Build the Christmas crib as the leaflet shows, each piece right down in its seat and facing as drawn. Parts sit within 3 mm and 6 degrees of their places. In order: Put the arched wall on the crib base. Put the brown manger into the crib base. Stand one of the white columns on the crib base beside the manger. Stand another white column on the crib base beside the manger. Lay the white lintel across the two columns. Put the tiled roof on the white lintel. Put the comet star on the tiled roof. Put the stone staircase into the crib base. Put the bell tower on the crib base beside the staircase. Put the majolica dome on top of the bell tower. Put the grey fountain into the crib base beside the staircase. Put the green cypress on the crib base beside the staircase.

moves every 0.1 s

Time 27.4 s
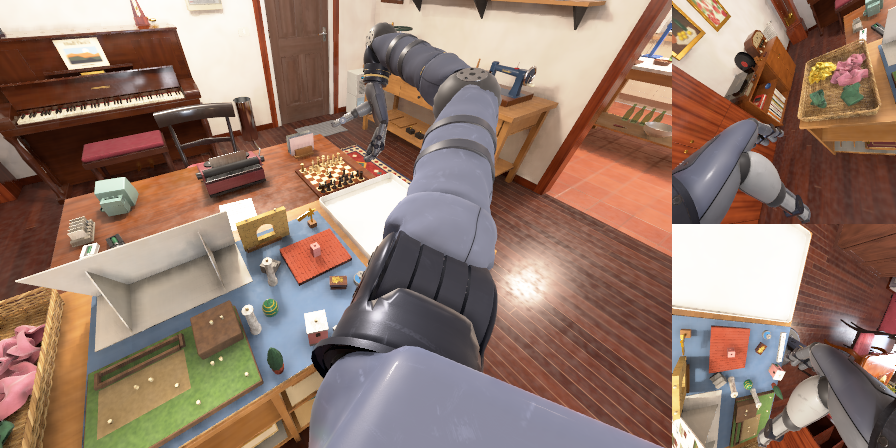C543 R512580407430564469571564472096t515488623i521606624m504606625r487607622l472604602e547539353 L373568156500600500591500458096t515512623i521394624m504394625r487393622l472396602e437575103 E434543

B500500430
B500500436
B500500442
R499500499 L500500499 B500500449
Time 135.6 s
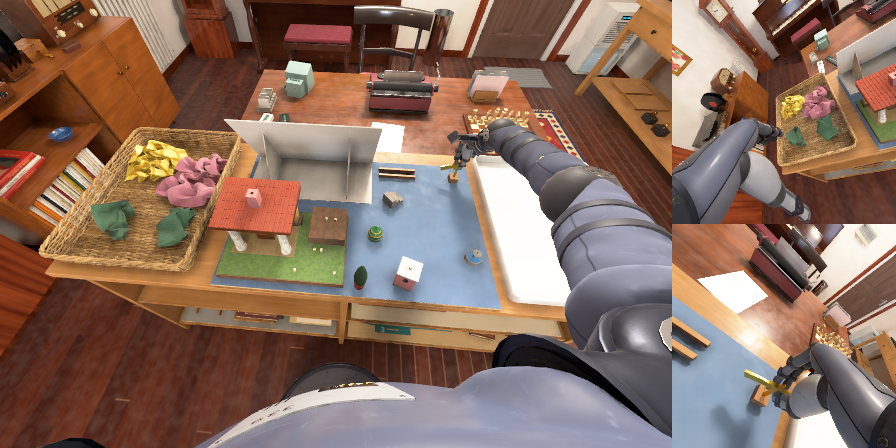C557 R604656409505600499510500600007t515536625i524557626m506558626r490540566l479539560e594581310 L370563291500600500519500402096t515512623i521394624m504394625r487393622l472396602e364571212 E489556

Rt500505500i500493500m500494500
Rt500503500m500494499
Rt500505498i499496498m500498498r500500499l500500499
Rt501510496i498495498m500498498r500500497l500500498
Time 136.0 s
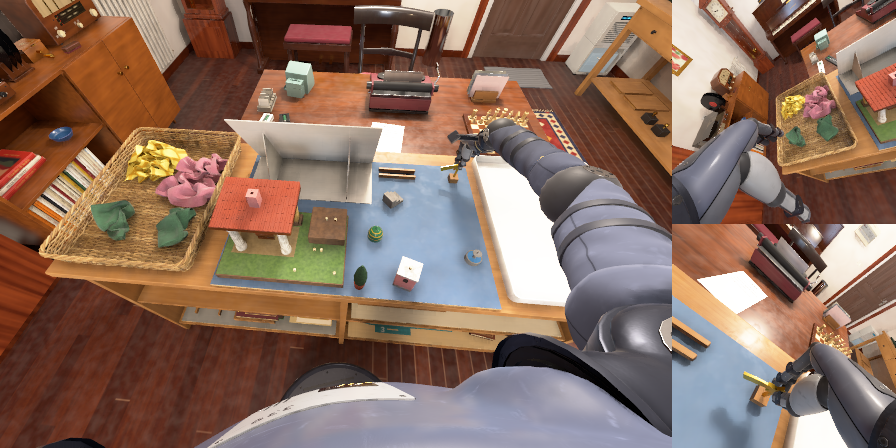C557 R604656409505600499510500600003t515535625i524552626m506554625r490540566l479539560e594581310 L370563291500600500519500402096t515512623i521394624m504394625r487393622l472396602e364571212 E489556

Rt502515494i498495497m500497497l501500497
Ri499496498r500500497
Rt502513496i499496498r500500497l501501497
Ri499496498r500500497
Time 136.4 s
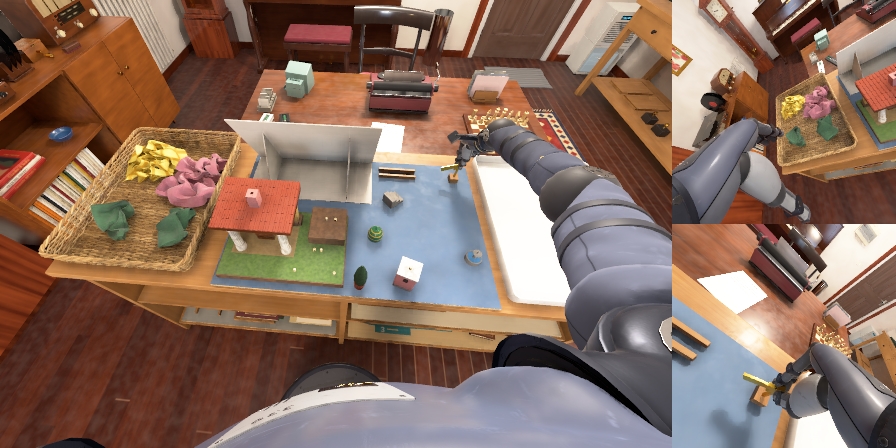C557 R604656409505600499510500600002t514536624i523552626m507554625r490540562l479540556e594581310 L370563291500600500519500402096t515512623i521394624m504394625r487393622l472396602e364571212 E489556

hold
R500500499i499496498m499497499r500500497l500500498
hold
hold
R500495499i499496498r500501498l500501498
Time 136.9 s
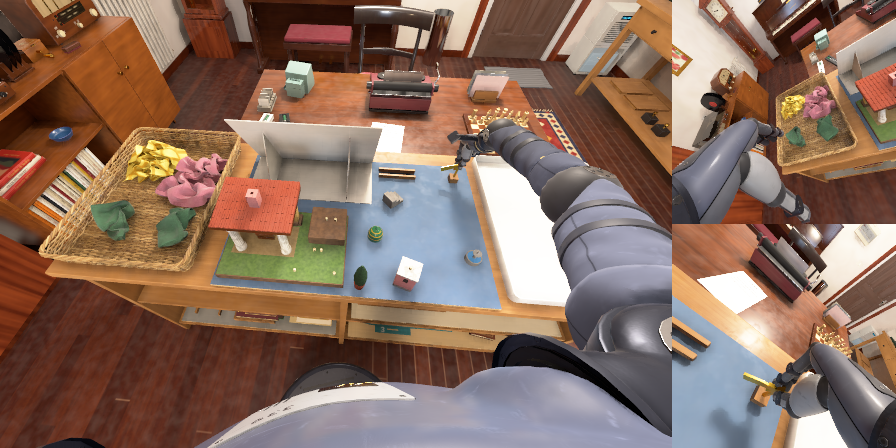C557 R604656409505600500510500600002t514536624i523552626m506554625r490540559l479540553e594581310 L370563291500600500519500402096t515512623i521394624m504394625r487393622l472396602e364571212 E489556

R499490499e512491497
R500486499
R500485498i499496498r499501499l500501499
R499487499
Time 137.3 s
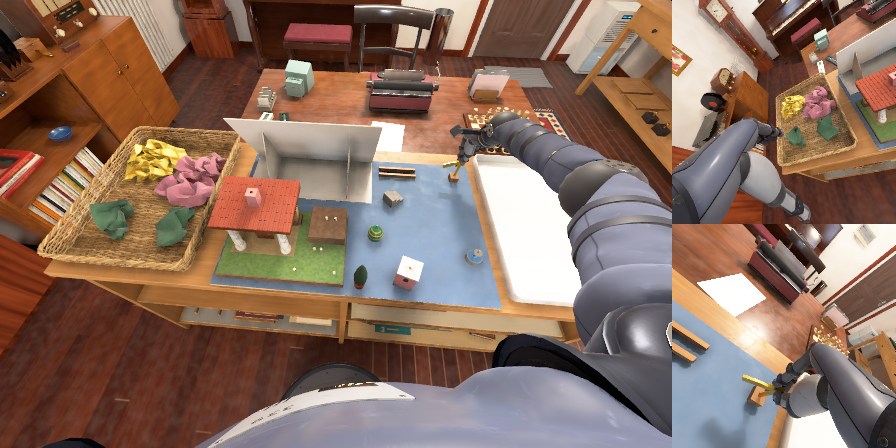C557 R604650408505600500510500600002t514536625i523551626m506554625r490541557l479541552e599576309 L370562291500600500519500402096t515512623i521394624m504394625r487393622l472396602e364570212 E489556

R499489499
R499489499i500497498r500501499
R498489499
R498488498
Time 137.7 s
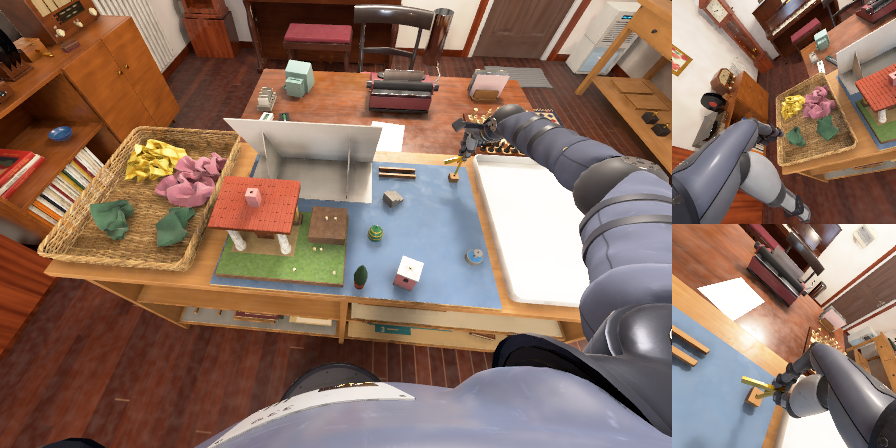C557 R603645408505600500510500600002t514536624i524551626m506554625r490542556l478542551e602574307 L370562291500600500519500402096t515512623i521394624m504394625r487393622l472396602e364570212 E489556

R498489497
R499493498
hold
hold
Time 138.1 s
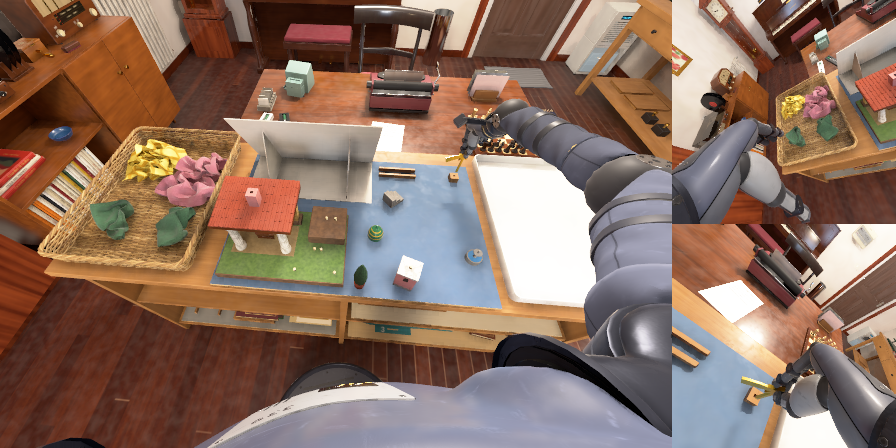C557 R603642407505600500510500600002t514536624i524551626m506554625r490542556l478542551e604572306 L370562291500600500519500402096t515512623i521394624m504394625r487393622l472396602e364570212 E489556

hold
hold
R494484491
R488469483t503513495
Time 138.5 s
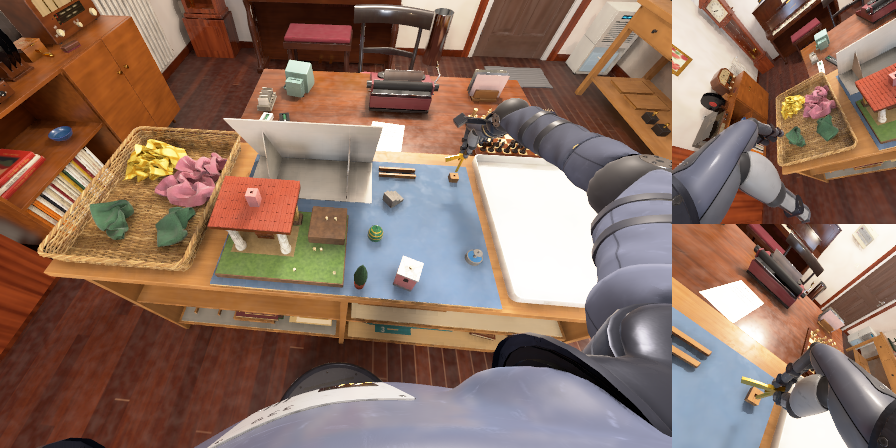C557 R601640406505600499509500600002t514536624i524551626m506555625r490542556l478542551e606571305 L370562291500600500519500402096t515512623i521394624m504394625r487393622l472396602e364570212 E489556

R487463478
R485465476
R480469476500501500500
R475475476500502500500e514486487
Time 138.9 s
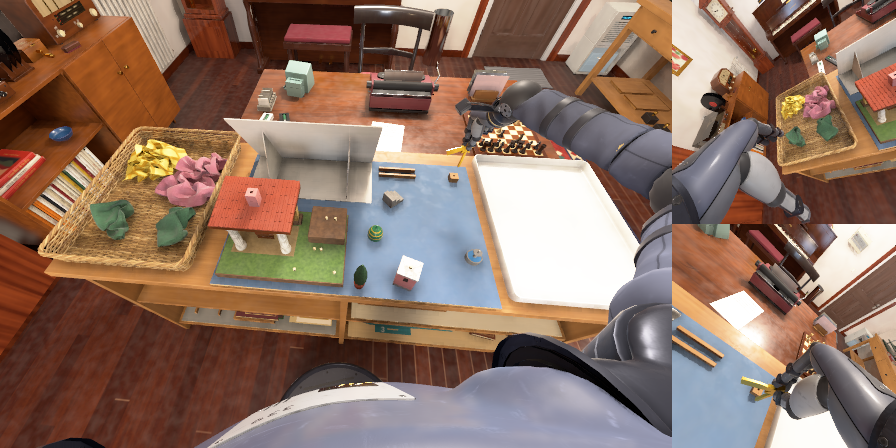C557 R594625396505600500510499599001t514537624i524551626m506555625r490542556l478542551e616564297 L370562291500600500519500402096t515512623i521394624m504394625r487393622l472396602e364570212 E489556

R470480475499503500500
R467484474499503501500
R466485474500503501500
R466485475500503500500
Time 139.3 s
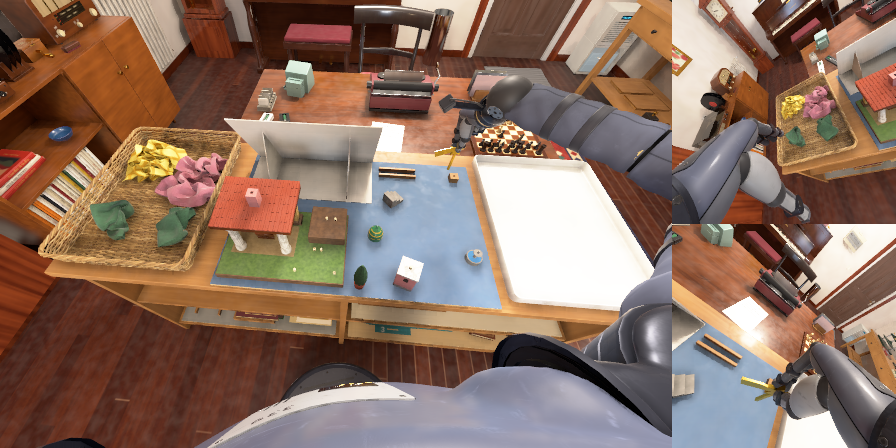C557 R581618385505600500515499599001t514537624i524551626m506555625r490542556l478542551e620561293 L370562291500600500519500402096t515512623i521394624m504394625r487393622l472396602e364571212 E489556

R466485475499503500500
R466485475499503500500
R466485475499503500500
R465485475500503500500t504513496i499497498e493495509
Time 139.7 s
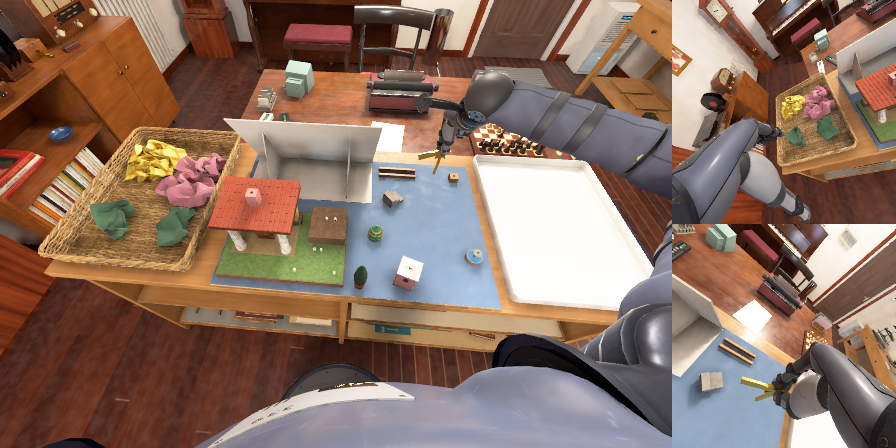C557 R566611375505600500519499598001t514537624i524551626m506555625r490542556l478542551e619560295 L370562291500600500519500402096t515512623i521394624m504394625r487393622l472396602e364570212 E489556

R465485475500503500500
R466485476499503500500
R465487477499503500500
R463489480500503500500
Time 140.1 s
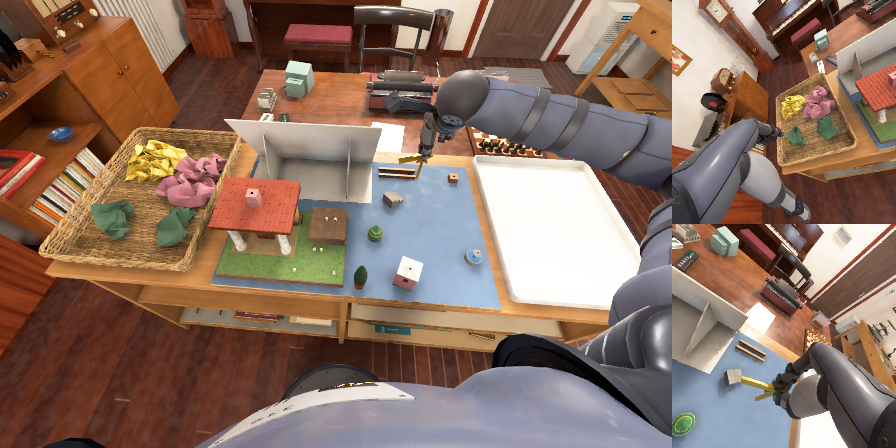C557 R551605364505600500524499597001t515536624i524551626m506555625r490542556l478542551e614560300 L370562291500600500519500402096t515512623i521394624m504394625r487393622l472396602e364571212 E489556

R461492485
R459494489e472499524
R457496492
R457497494
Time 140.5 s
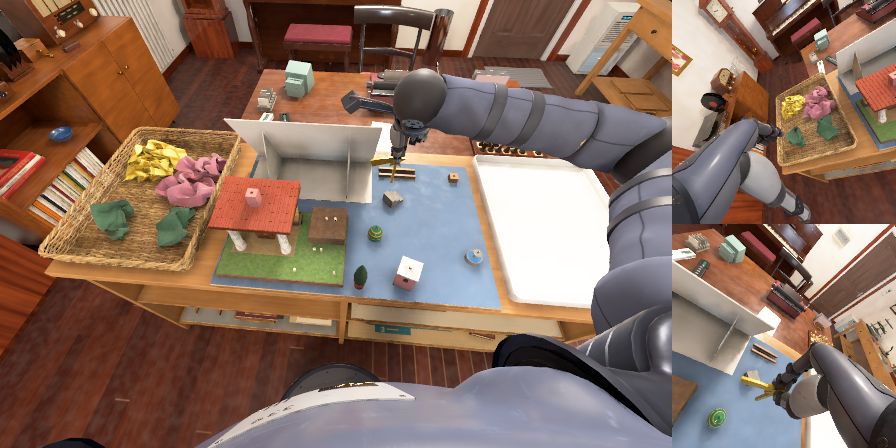C557 R533602359505600500525498597001t515536624i524551626m506555625r490542556l478542551e602560311 L370562291500600500519500402096t515512623i521394624m504394625r487393622l472396602e364571212 E489556

R456497494
R456497494
R457497493e460498518
R457496492
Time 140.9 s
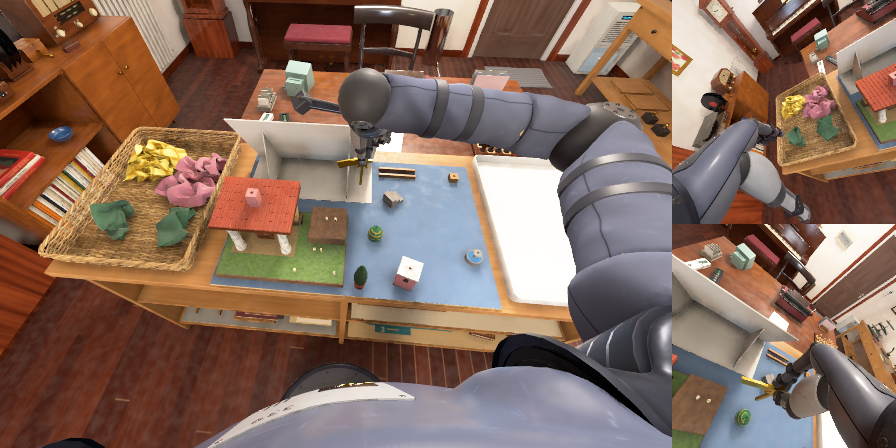C557 R514601356505600500525499597001t515537624i524551626m506555625r490542556l478542551e585560319 L370562291500600500519500402096t515512623i521394624m504394625r487393622l472396602e364571212 E489556

R457496492e459491514
R457496492e458484512
R457496492e459479509
R456496492e458476507
